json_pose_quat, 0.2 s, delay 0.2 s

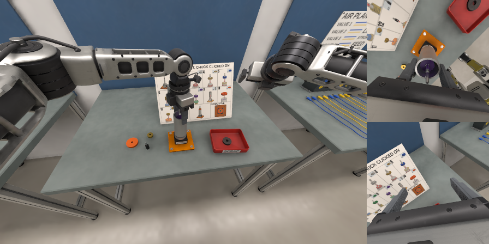R 548 -278 285, 73 -23 -65, -30 -95 0, 110. L 480 12 170, 0 0 -100, -87 -49 0, 55. Base. Head 0 46. Camera 121 0 509, 70 0 -72, 0 -100 0
{"right": {"position": [0.548, -0.278, 0.285], "rotation": [0.064, 0.897, -0.137, 0.416], "gripper": 0.110}, "left": {"position": [0.480, 0.012, 0.170], "rotation": [0.001, -0.863, 0.504, 0.002], "gripper": 0.055}, "base": [0.000, 0.000, 0.000], "head": [-0.001, 0.802]}

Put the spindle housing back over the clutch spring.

{"left": {"position": [0.480, 0.011, 0.162], "gripper": 0.043}, "head": [-0.002, 0.801]}
